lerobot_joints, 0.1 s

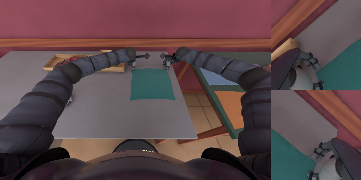R joints 84 41 -96 76 61 -49 46, 694 -244 35, 1 0 -100, 100 4 1, 31, tips 15 25 124, 24 70 125, 6 70 125, -10 40 66, -22 39 59. L joints 80 12 -90 67 48 -65 64, 690 17 35, 1 0 -100, -100 0 -1, 30, tips 15 -25 124, 24 -70 125, 6 -70 125, -10 -40 66, -22 -39 60. Torso joints 621. Base. Head 0 54. Camera 123 0 522, 58 0 -81, 0 -100 0
{"right_j1.pos": 83.5, "right_j2.pos": 41.0, "right_j3.pos": -96.0, "right_j4.pos": 76.5, "right_j5.pos": 61.2, "right_j6.pos": -49.2, "right_j7.pos": 45.9, "right_grip.pos": 32, "right_thumb_x.pos": 15.2, "right_thumb_y.pos": 24.6, "right_thumb_z.pos": 124.1, "right_index_x.pos": 23.6, "right_index_y.pos": 70.5, "right_index_z.pos": 125.2, "right_middle_x.pos": 6.4, "right_middle_y.pos": 70.0, "right_middle_z.pos": 125.2, "right_ring_x.pos": -10.0, "right_ring_y.pos": 40.1, "right_ring_z.pos": 65.8, "right_little_x.pos": -21.6, "right_little_y.pos": 39.0, "right_little_z.pos": 59.4, "left_j1.pos": 79.9, "left_j2.pos": 11.8, "left_j3.pos": -90.2, "left_j4.pos": 66.6, "left_j5.pos": 48.3, "left_j6.pos": -64.7, "left_j7.pos": 64.4, "left_grip.pos": 32, "left_thumb_x.pos": 15.2, "left_thumb_y.pos": -24.8, "left_thumb_z.pos": 123.8, "left_index_x.pos": 24.0, "left_index_y.pos": -70.1, "left_index_z.pos": 125.3, "left_middle_x.pos": 6.5, "left_middle_y.pos": -70.0, "left_middle_z.pos": 124.9, "left_ring_x.pos": -10.1, "left_ring_y.pos": -40.4, "left_ring_z.pos": 65.7, "left_little_x.pos": -21.6, "left_little_y.pos": -38.9, "left_little_z.pos": 59.6, "t1.pos": 621.0, "forward.pos": 0.0, "left.pos": 0.0, "turn_left.pos": 0.0, "pan.pos": 0.1, "tilt.pos": 54.3}

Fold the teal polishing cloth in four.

{"right_j1.pos": 83.3, "right_j2.pos": 40.8, "right_j3.pos": -95.8, "right_j4.pos": 76.3, "right_j5.pos": 61.1, "right_j6.pos": -49.4, "right_j7.pos": 45.9, "right_grip.pos": 35, "right_thumb_x.pos": 15.1, "right_thumb_y.pos": 22.4, "right_thumb_z.pos": 124.1, "right_index_x.pos": 23.6, "right_index_y.pos": 70.6, "right_index_z.pos": 125.2, "right_middle_x.pos": 6.4, "right_middle_y.pos": 71.5, "right_middle_z.pos": 125.2, "right_ring_x.pos": -10.1, "right_ring_y.pos": 40.2, "right_ring_z.pos": 65.5, "right_little_x.pos": -21.0, "right_little_y.pos": 39.0, "right_little_z.pos": 59.1, "left_j1.pos": 79.9, "left_j2.pos": 11.9, "left_j3.pos": -90.2, "left_j4.pos": 66.6, "left_j5.pos": 48.2, "left_j6.pos": -64.7, "left_j7.pos": 64.5, "left_grip.pos": 35, "left_thumb_x.pos": 15.0, "left_thumb_y.pos": -22.7, "left_thumb_z.pos": 124.0, "left_index_x.pos": 23.5, "left_index_y.pos": -70.8, "left_index_z.pos": 125.2, "left_middle_x.pos": 6.4, "left_middle_y.pos": -71.5, "left_middle_z.pos": 125.5, "left_ring_x.pos": -10.3, "left_ring_y.pos": -40.8, "left_ring_z.pos": 65.9, "left_little_x.pos": -21.4, "left_little_y.pos": -38.7, "left_little_z.pos": 60.3, "t1.pos": 621.4, "forward.pos": 0.2, "left.pos": 0.0, "turn_left.pos": 0.0, "pan.pos": 0.0, "tilt.pos": 54.3}
